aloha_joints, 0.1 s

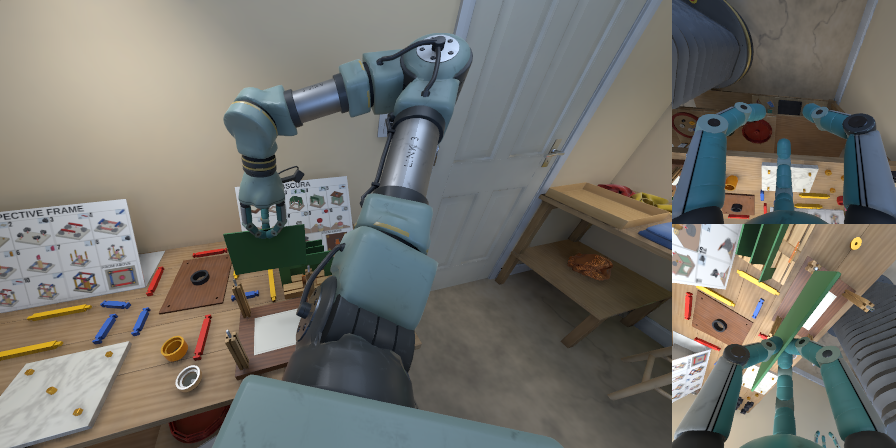R joints 26 130 -25 128 -84 81 58, 267 -464 312, 12 -3 -99, -42 90 -7, 1, tips 0 -10 147, 6 5 146, -5 5 146. L joints 86 38 -79 106 -133 122 86, 481 171 182, 0 0 -100, 50 87 0, 49, tips 0 33 147, 28 -16 146, -28 -16 147. Torso joints 328. Base. Head -80 35. Camera 40 -88 620, 14 -81 -57, -98 -17 0
[1.503, 0.655, -1.383, 1.849, -2.323, 2.137, 1.499, 0.35, 0.000, 0.033, 0.147, 0.028, -0.016, 0.146, -0.028, -0.016, 0.147, 0.458, 2.261, -0.428, 2.229, -1.468, 1.420, 1.021, 0.00, 0.000, -0.010, 0.147, 0.006, 0.005, 0.146, -0.005, 0.005, 0.146, 0.328, 0.000, 0.000, 0.000, -1.396, 0.610]

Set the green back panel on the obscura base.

[1.504, 0.655, -1.383, 1.848, -2.323, 2.137, 1.499, 0.35, 0.000, 0.034, 0.147, 0.028, -0.016, 0.146, -0.028, -0.016, 0.146, 0.470, 2.246, -0.461, 2.246, -1.490, 1.393, 1.042, 0.00, 0.001, 0.003, 0.141, -0.006, -0.003, 0.137, 0.007, -0.004, 0.138, 0.328, 0.000, 0.000, 0.000, -1.395, 0.610]
